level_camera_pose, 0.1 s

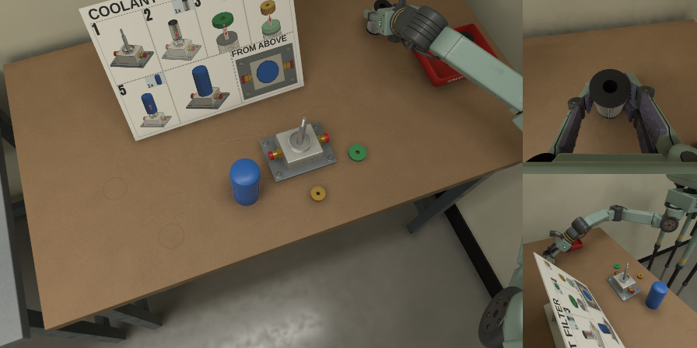R 306 834 796, -12 63 77, 99 0 16, 39. Base. Camera 883, 1 92 39, 100 -1 0
R576709449488563577599500516039 B500500500

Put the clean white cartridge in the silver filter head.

R576708449488563577599500516001
